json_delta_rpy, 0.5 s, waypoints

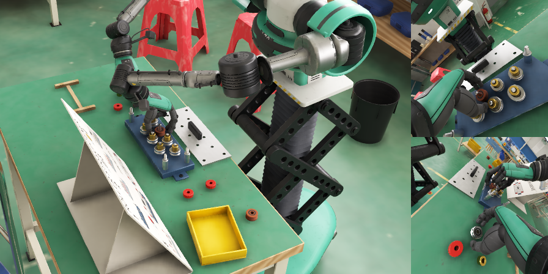R 441 -236 15, 0 0 -100, 9 100 0, 45, tips 15 17 125, 24 76 125, 6 77 125, -10 40 66, -22 39 59. L 448 -25 36, 0 0 -100, 100 0 0, 41, tips 15 -18 124, 24 -75 126, 7 -75 125, -10 -40 66, -21 -39 60. Base. Camera 997 1161 1053, -40 -67 -62, -88 48 5

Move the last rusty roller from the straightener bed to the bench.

{"right": {"position": {"x": 0.1, "y": -0.1, "z": -0.6}, "rotation": {"roll": 0.1, "pitch": 0.0, "yaw": 0.0}, "grip": 0.29, "thumb": {"thumb_x": 0.0, "thumb_y": 9.2, "thumb_z": 0.1}, "index": {"index_x": 0.0, "index_y": -7.8, "index_z": 0.0}, "middle": {"middle_x": 0.0, "middle_y": -9.7, "middle_z": 0.0}, "ring": {"ring_x": -0.1, "ring_y": 0.4, "ring_z": -0.8}, "little": {"little_x": 0.3, "little_y": 0.3, "little_z": -0.1}}, "left": {"position": {"x": 1.6, "y": 1.1, "z": 0.7}, "rotation": {"roll": -0.1, "pitch": -0.1, "yaw": 0.1}, "grip": 0.24, "thumb": {"thumb_x": 0.1, "thumb_y": -8.3, "thumb_z": 0.0}, "index": {"index_x": 0.0, "index_y": 11.5, "index_z": 0.0}, "middle": {"middle_x": 0.0, "middle_y": 9.9, "middle_z": 0.0}, "ring": {"ring_x": 0.0, "ring_y": 0.0, "ring_z": -0.1}, "little": {"little_x": 0.2, "little_y": 0.0, "little_z": 0.1}}, "base": {"forward": -0.3, "left": 0.0, "turn_left": 0.0}}
